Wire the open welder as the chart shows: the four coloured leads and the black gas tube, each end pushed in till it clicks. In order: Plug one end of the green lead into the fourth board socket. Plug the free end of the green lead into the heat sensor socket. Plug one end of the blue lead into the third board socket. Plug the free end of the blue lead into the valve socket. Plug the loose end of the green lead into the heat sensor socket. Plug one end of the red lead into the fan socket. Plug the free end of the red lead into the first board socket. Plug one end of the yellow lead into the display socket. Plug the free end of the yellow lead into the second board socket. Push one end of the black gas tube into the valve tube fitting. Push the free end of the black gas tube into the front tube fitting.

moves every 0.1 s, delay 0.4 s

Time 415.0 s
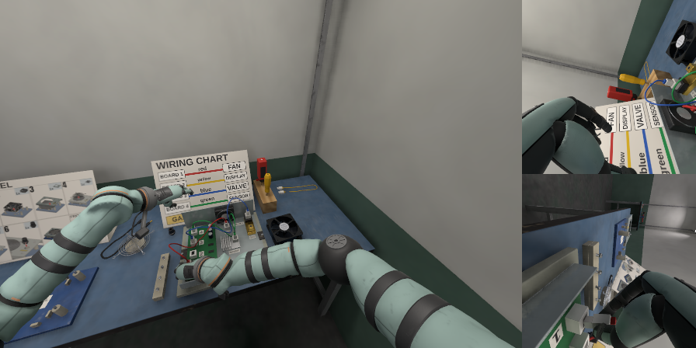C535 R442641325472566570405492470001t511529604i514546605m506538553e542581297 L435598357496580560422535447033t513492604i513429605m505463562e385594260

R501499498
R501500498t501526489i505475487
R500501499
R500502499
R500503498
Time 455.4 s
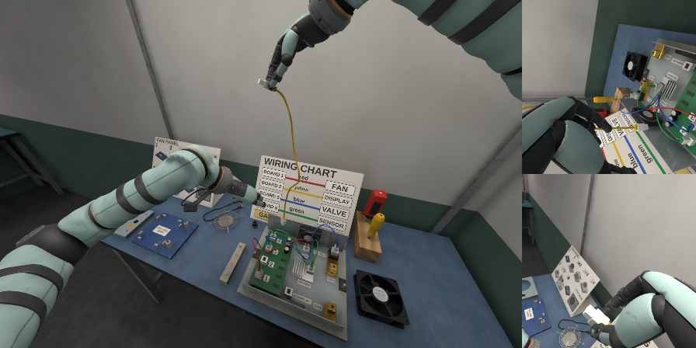C535 R506509341453587489479501598004t513528604i514550605m505538553e586509288 L496585338512583554403499524033t513492604i513429605m505463562e407572296

L521510500499484501500
L521510501500484501500e530506508
L521510501500484501500
L521510501500484501500
L521510501500484502500
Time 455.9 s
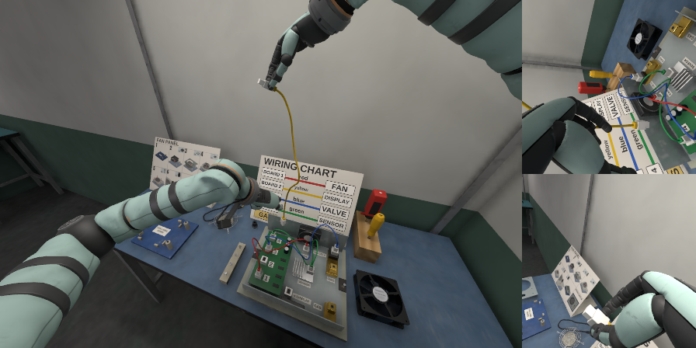C535 R506509341453587489479501598004t514528604i514550605m505538553e586509288 L507591340493585553400496493033t513492604i513429605m505463562e419572301

L521510501499484502500
L520510501499484501500
L516508501500486501500
L512506500500490501500
L506503499500495500500
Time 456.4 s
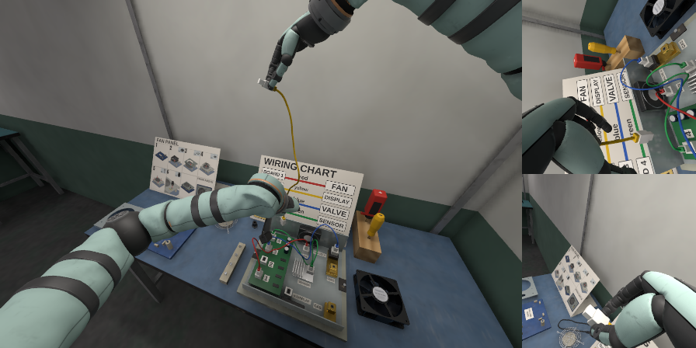C535 R506509341453587489479501598004t514528604i514550605m505538553e586509288 L518598341475585547407493463033t513492604i513429605m505463562e437574305

L501500498
hold
hold
hold
hold
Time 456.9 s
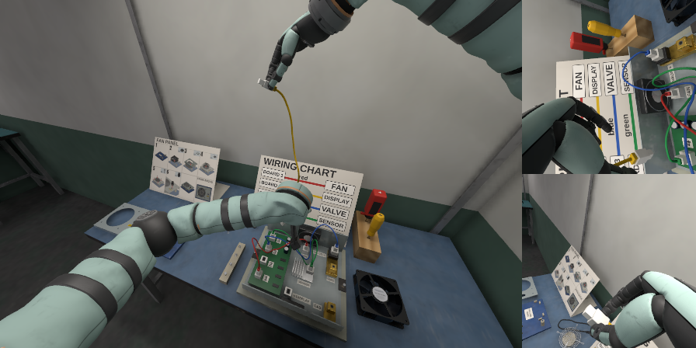C535 R506509341452587489479501598004t514528604i514550605m505538553e586509288 L523601341467585541415492448033t513492604i513429605m505463562e446574305

hold
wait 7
L497504502501501499500t500497500i500502500
L494510505502501498500t500492500i500508500m500500499
L492514506502502497500t500496500i500505500m500500499
L491517507502503497500t500493500i500507500
